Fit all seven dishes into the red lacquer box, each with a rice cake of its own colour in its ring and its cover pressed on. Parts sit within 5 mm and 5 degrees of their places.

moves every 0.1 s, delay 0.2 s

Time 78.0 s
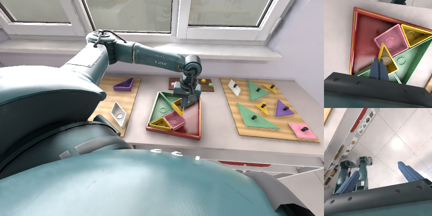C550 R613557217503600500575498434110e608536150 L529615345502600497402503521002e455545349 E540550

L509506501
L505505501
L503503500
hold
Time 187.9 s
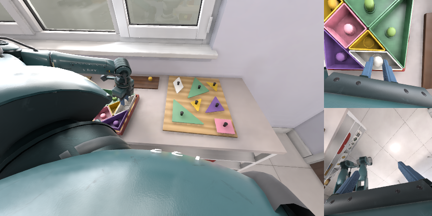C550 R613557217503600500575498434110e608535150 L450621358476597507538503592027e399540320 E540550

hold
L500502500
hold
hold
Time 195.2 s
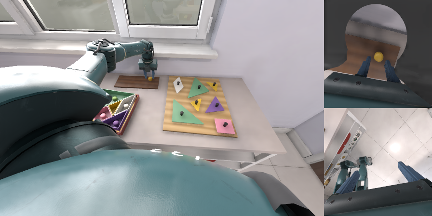C550 R613557217503600500575498434110e608536150 L478628421498599516600504492040e450552347 E540550

L501505500
hold
hold
L500500501
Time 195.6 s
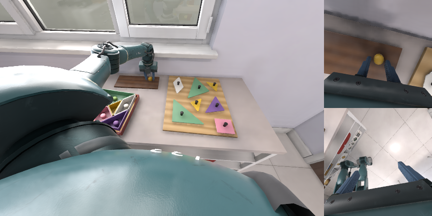C550 R613557217503600500575498434110e608536150 L479630421498599516600504492040e452554347 E540550

hold
hold
hold
hold
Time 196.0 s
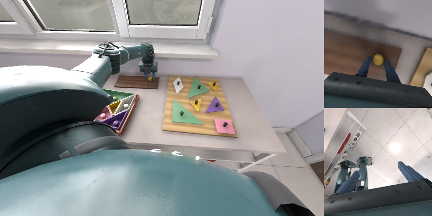C550 R613557217503600500575498434110e608536150 L479630421498599516600504492040e452554347 E540550

L499499499
hold
L499499499
L500500499
L500500499
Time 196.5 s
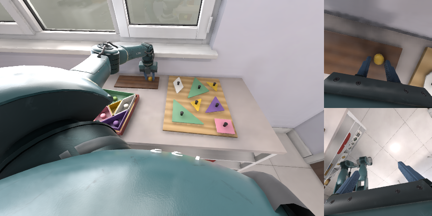C550 R613557217503600500575498434110e608536150 L478630421498599516600504492040e451553347 E540550

hold
hold
L501500500500501500497
hold
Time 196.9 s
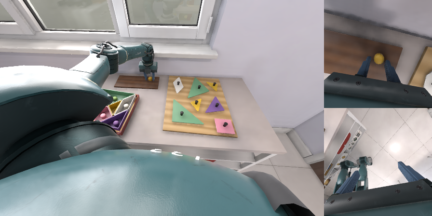C550 R613557217503600500575498434110e608536150 L478630421498599516600504492040e450553347 E540550

L500500500500500500497
hold
L500500500500500500497
hold
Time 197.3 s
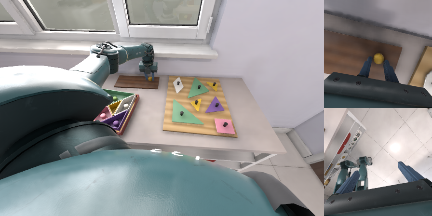C550 R613557217503600500575498434110e608536150 L478630421498599516600504492034e451553347 E540550

L500500500500500500497
hold
L500500500500500500497
hold
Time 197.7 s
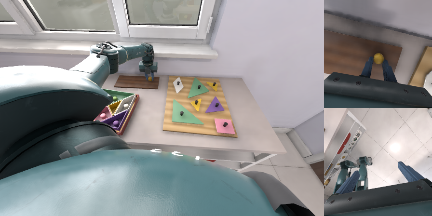C550 R613557217503600500575498434110e608536150 L478630421498599516600504492027e451553347 E540550

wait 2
L500498500
L500495499
L500490498
L500487497
L500483496
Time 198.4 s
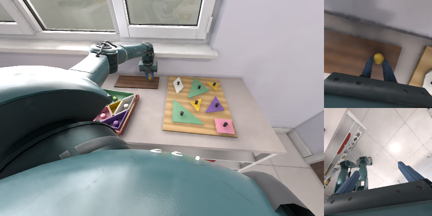C550 R613557217503600500575498434110e608536150 L479629420498599516600504491027e449552347 E540550

L499480495500499500500e487485500
L496481492500496500500
L493484489499493500500
L489489485499491500500
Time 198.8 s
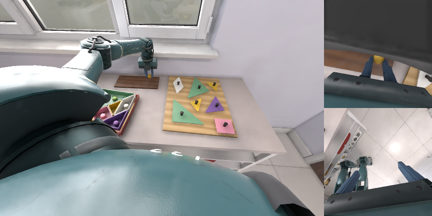C550 R613557217503600500575498434110e608536151 L478621418497599516600504493027e442546347 E540550

L486494480499488500500
L484498475499485500500
L483500472499483500500
L483500470499482499500
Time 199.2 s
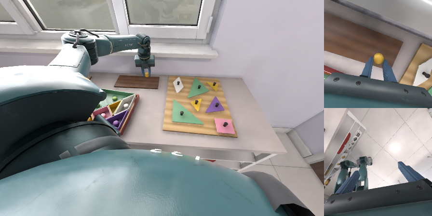C550 R613557217503600500575498434110e608536151 L473616411495599515600504509027e431543344 E540550

L482499470498482499500
L482498470498482499500
L482498471499482500500
L482500473499482500500
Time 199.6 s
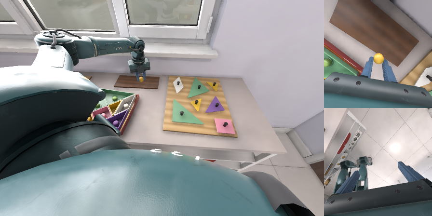C550 R613557217503600500575498434110e608536151 L467616399492599512595503532027e421542339 E540550

L482501474499482499500
L482501472498482499500
L481500471498482499500
L481500471499482499500
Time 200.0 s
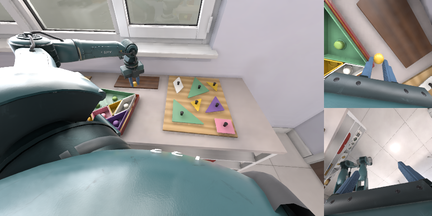C550 R613557217503600500575498434110e608536151 L458616385490599508580503560027e408541330 E540550

L480500470499482499500
L481500470499483500500
L481500471499483500500
L482499471499482499500
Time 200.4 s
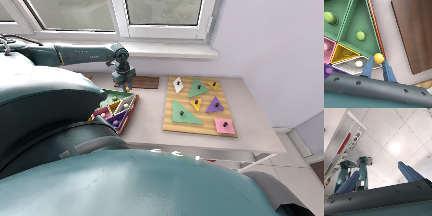C550 R613557217503600500575498434110e608536151 L450616372490599504561503579027e399540320 E540550

L482499472499482498500e482499474
Re499498499 L484501473499484499500e485501474
L487503477499486499500
L489505482500489499500
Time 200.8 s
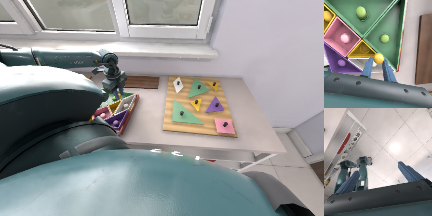C550 R613557217503600500575498434110e609536151 L442616360491600500538503592027e391539308 E540550

L491506487500492500500
L495507492499496500500
L497509497499498500500
L499509499
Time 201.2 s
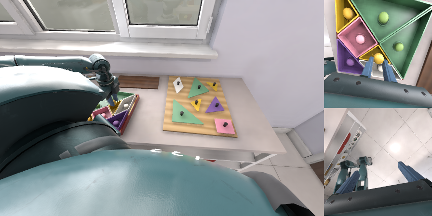C550 R613558217503600500575498434110e608536150 L438618353492600499525503597027e388539303 E540550

L500507500
L500505501
hold
L500501500
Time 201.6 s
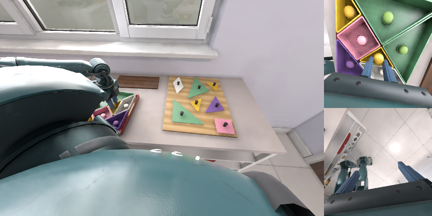C550 R613558217503600500575498434110e608535150 L437622353492600498523504597027e389538304 E540550

L500501499
hold
L500500500
hold
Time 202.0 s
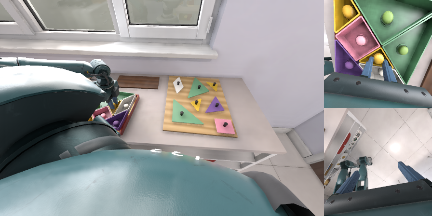C550 R613558217503600500575498434110e608535150 L437622352492600498523504597027e389538304 E540550

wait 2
L500501500
L501502500
L501503500
L500504500
L499505500
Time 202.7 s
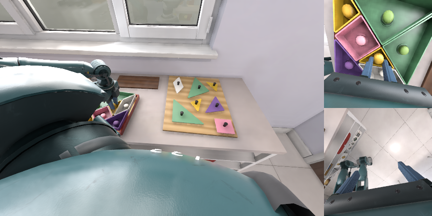C550 R613558217503600500575498434110e608536150 L437623353492600498523504597027e389538305 E540550

L500505500
L500505501
L500505501
L501506500
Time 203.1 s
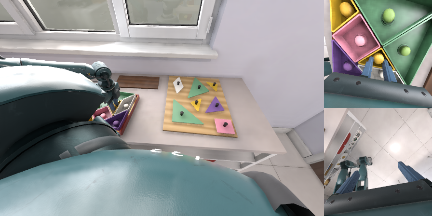C550 R613558217503600500575498434110e608536150 L437625353492600498523504597027e389538306 E540550

L501506500
L500506500
L500504500
L500502500
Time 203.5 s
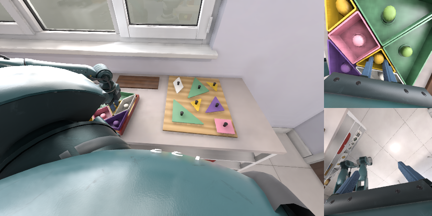C550 R613558217503600500575498434110e608535150 L438628353492600498523504597027e390538307 E540550

hold
hold
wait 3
L500500500500500500504
hold
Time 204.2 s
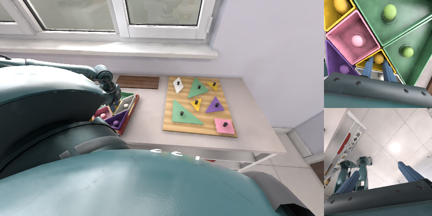C550 R613558217503600500575498434110e608535150 L438628353492600498523504597027e390538307 E540550

hold
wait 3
L500498500
L500495500
L500492500
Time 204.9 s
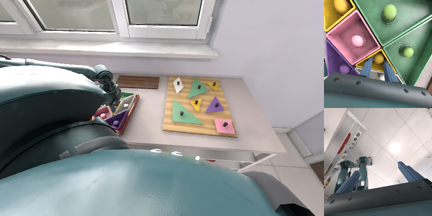C550 R613558217503600500575498434110e608535150 L438628353492600498523504597031e390538307 E540550

L500489500
L500487500
L500485500e497503493
Re500500500 L501485499500500499500
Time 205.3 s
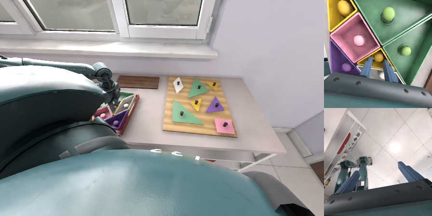C550 R613558217503600500575498434110e608536150 L438624353492600498523504597031e389538305 E540550

L501484499500500498500
L500483499499500498500
L499483500499500497500e496504491
L500487500
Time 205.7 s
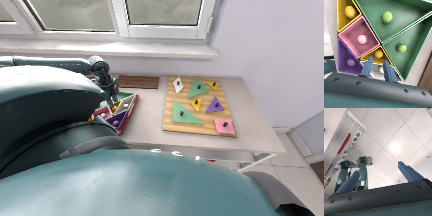C550 R613558217503600500575498434110e608536150 L438617352494600498523503597031e388538302 E540550

L500492500500500499500
L501497500500500499500
hold
L500500500
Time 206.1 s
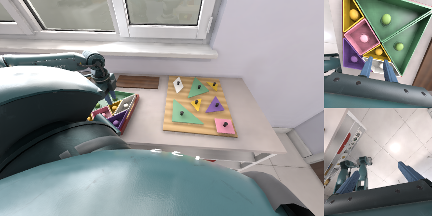C550 R613557217503600500575498434110e608536151 L438612352497600498523503597031e387539299 E540550

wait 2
B501498500
B505494500
B510488500
B514483500
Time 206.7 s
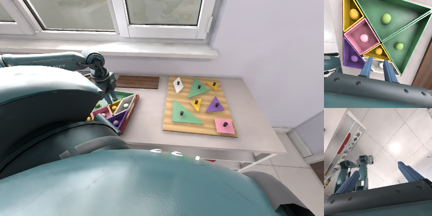C550 R613557217503600500575498434110e609536151 L438612352497600498523503597031e388539299 E540550

B518478501
B522473501
B525469501
B527467500
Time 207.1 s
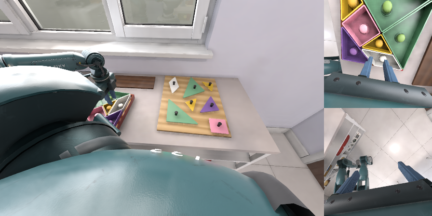C550 R613557217503600500575498434110e611536151 L438612352497600498523503597031e389539299 E540550

B528465500
B528465501
B527466501
B526469501
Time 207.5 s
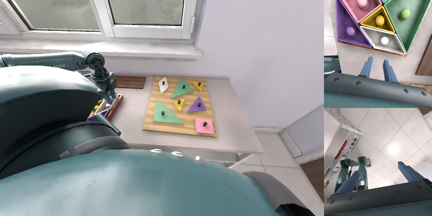C550 R613557217503600500575498434110e609536150 L438612352497600498523503597031e387539299 E540550

B523472501
B520475500
B516480500
B512485500
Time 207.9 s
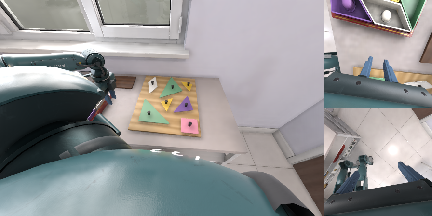C550 R613557217503600500575498434110e610536150 L438612352497600498523503597031e388539299 E540550

B507491500
hold
hold
hold
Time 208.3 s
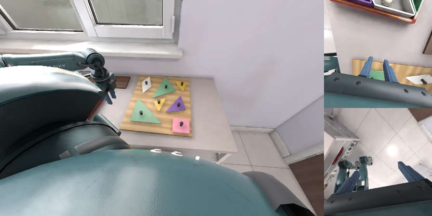C550 R613557217503600500575498434110e608536151 L438612352497600498523503597031e386539299 E540550

hold
hold
L503501500
L508501501500501500500
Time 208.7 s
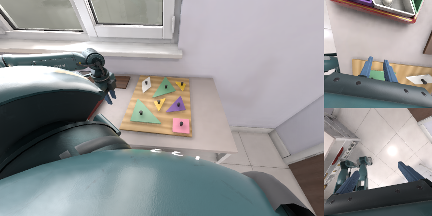C550 R613557217503600500575498434110e608536151 L438612352497600498523503597031e387539299 E540550

L517501501500503500500
L526500502500504500504
L534501503500505500500
L539502503500506500500
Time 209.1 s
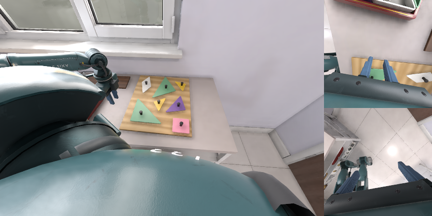C550 R613557217503600500575498434110e608536151 L443612353497600498526503597031e389539305 E540550

L542502503500506500497
L544502503500506500500
L545501503500507500500
L544500503500507500500
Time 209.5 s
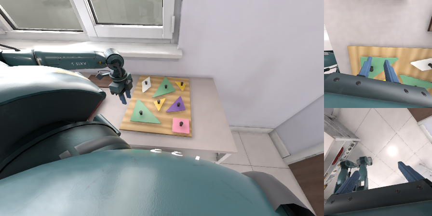C550 R613557217503600500575498434110e608536151 L461613354497600498534503594032e398540320 E540550

L543499504500506499500
L543499505500506499500
L543500505500507500500
L543501504500507500500e538500525
